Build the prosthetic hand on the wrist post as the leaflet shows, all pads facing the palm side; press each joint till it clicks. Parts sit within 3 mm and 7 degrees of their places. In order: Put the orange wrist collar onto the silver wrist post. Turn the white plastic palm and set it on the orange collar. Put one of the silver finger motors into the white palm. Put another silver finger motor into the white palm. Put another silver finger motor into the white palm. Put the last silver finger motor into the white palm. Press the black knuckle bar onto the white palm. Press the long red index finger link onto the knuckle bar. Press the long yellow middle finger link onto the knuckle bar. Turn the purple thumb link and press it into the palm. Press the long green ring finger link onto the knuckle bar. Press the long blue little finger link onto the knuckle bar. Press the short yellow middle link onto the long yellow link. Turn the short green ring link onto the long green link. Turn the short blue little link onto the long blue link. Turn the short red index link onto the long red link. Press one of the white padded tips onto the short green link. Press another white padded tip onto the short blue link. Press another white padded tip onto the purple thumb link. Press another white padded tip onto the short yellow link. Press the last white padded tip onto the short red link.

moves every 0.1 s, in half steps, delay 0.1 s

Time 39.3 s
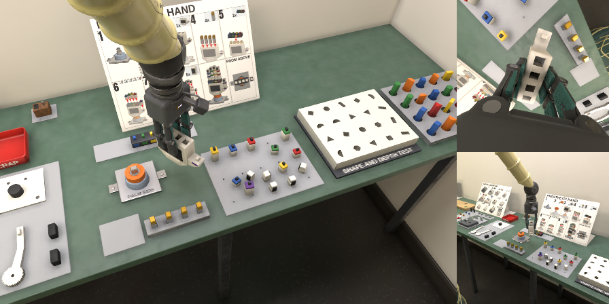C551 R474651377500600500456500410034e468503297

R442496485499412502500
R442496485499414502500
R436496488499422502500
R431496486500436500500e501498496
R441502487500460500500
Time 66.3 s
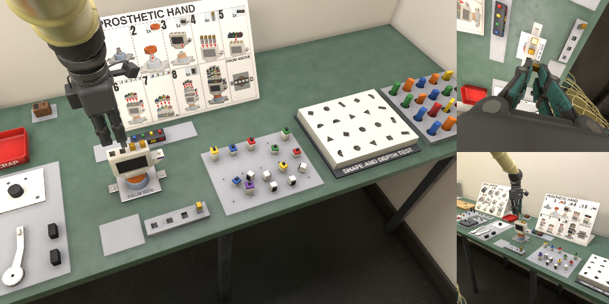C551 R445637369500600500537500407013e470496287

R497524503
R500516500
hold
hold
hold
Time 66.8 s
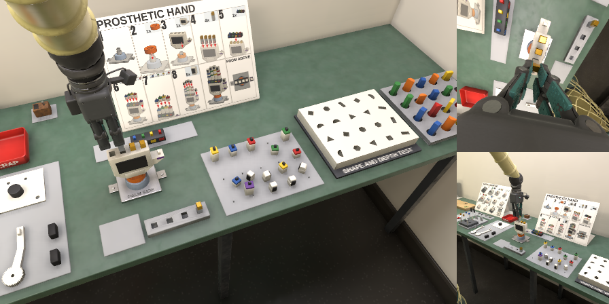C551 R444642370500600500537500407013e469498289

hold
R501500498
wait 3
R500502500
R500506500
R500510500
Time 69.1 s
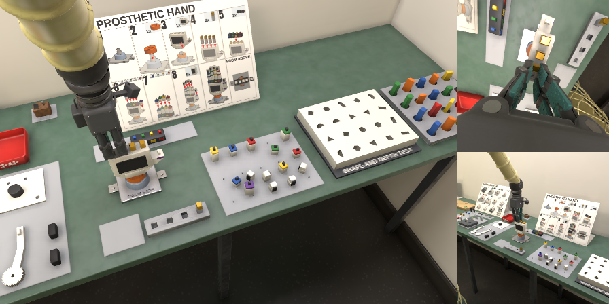C551 R445650370500600500536500407013e468502295

hold
hold
R498500499500500500514
R498500499500500500513
hold
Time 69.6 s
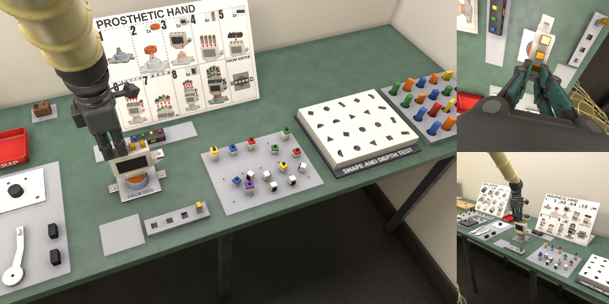C551 R444650370500600500536500407027e468501295

R500500500
R500492500
R503478497
R514466490
R532460482
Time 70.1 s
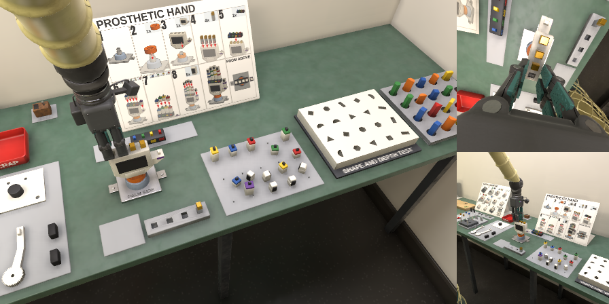C551 R446647369500600500536500407026e469500292

R554474475
R575500463e546494468
R588526457e549502475
R590542456e552510485
R588552456e550518492
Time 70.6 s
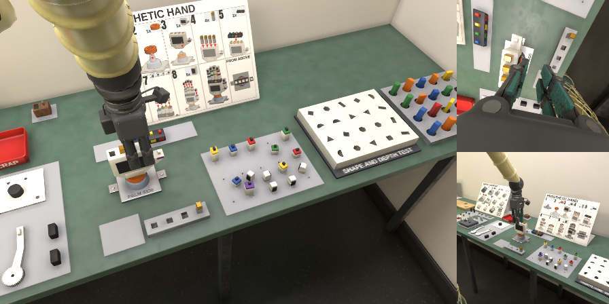C551 R465648360500600501536501407026e482499283

R588558456e548522498
R581560459498502499500e543526505
R568562465
R549558475
R529546485
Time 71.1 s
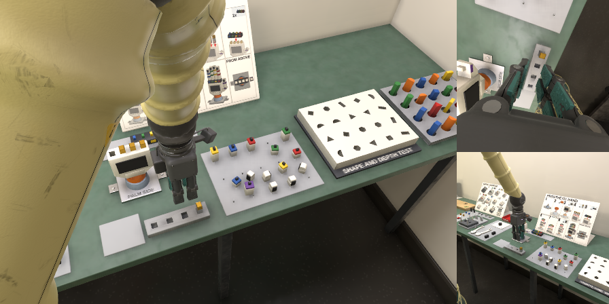C551 R485665350499600500536500407026e494506285

R513532492
R506520496
R501510498
hold
hold
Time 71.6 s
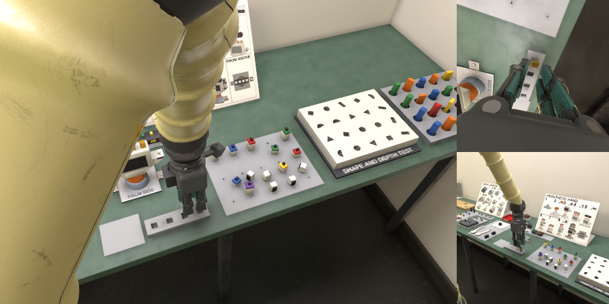C551 R487670349500600500536500407026e494508288

hold
hold
R497508501
R497516501
R500522500
R500522500
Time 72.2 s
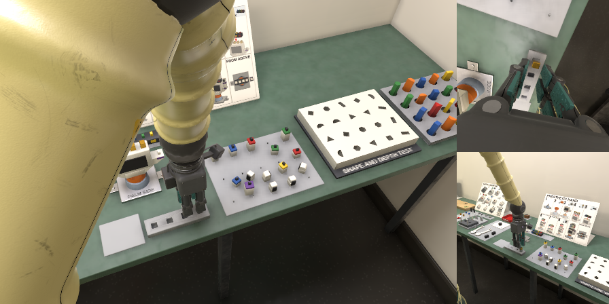C551 R487673349500600500536500407026e494510290

R501516498
R500508500
R498504499
hold
hold
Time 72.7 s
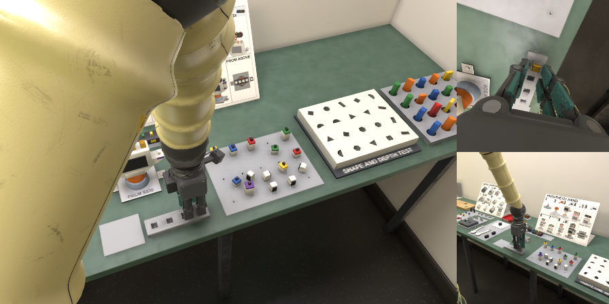C551 R487676349500600500536500407026e494512292

R500498500500500500481
hold
hold
R500500500
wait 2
R501486498
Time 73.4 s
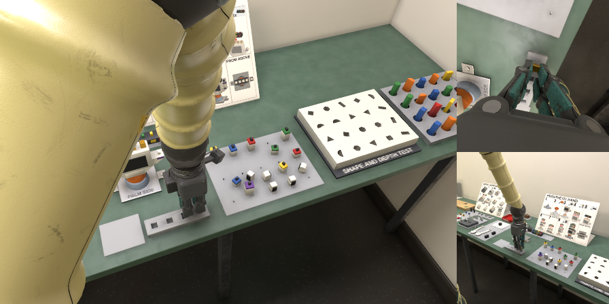C551 R487676349500600500536500407013e494512292

R498466499
R493436502
R483414505
R465406513
R444414520
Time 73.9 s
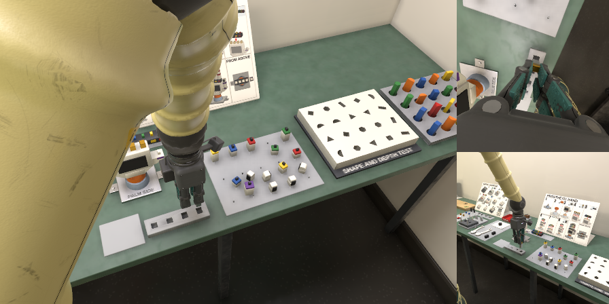C551 R485661350500600500536500407013e493502281

R424430528
R413444534
R406452536
R403456537
R403456537
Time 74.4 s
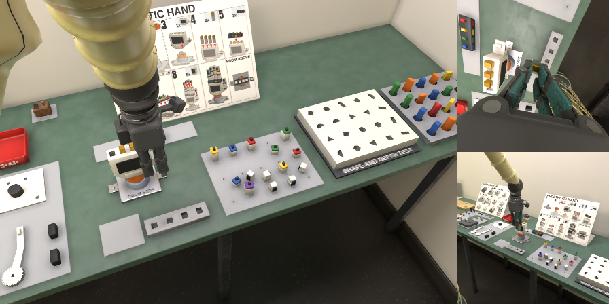C551 R464644358501600500536499407013e479495281

R406458536
R413474534502498501500e446494519
R423494530e450502527
R448514521e468510529
R475526510e484514526
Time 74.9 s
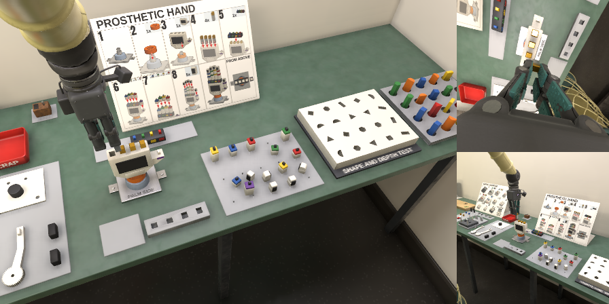C551 R441637367501600500537500407013e466495287

R492524504e496512518
R498516499e498508510
R498508499e498504506
R500502500500500500500e499500502
hold
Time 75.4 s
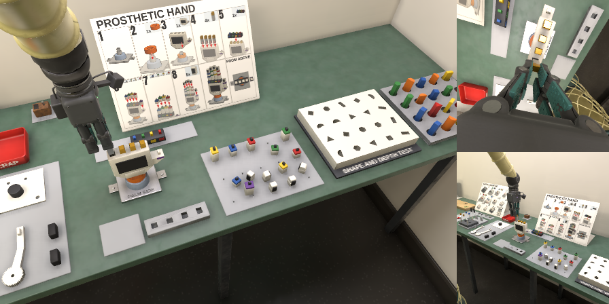C551 R439642368500600500537500407013e465497289

hold
hold
hold
R500502500
R502506501
R502508501
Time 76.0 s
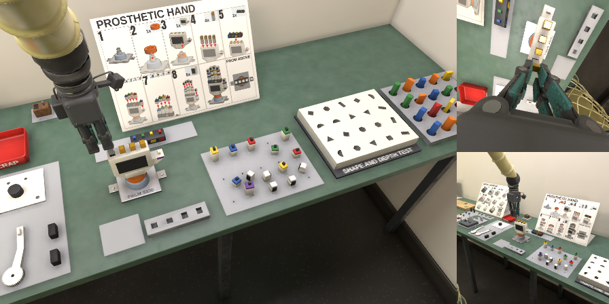C551 R439643368500600500537500407013e465497290

R500508500
R498508499
R498510499
hold
hold
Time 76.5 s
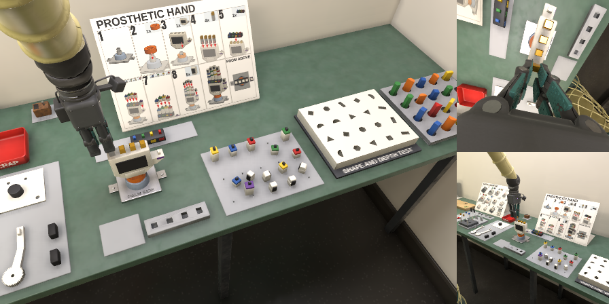C551 R439645368500600500537500407013e465498291

hold
R500506500
R500516500
R500522500
R500522500
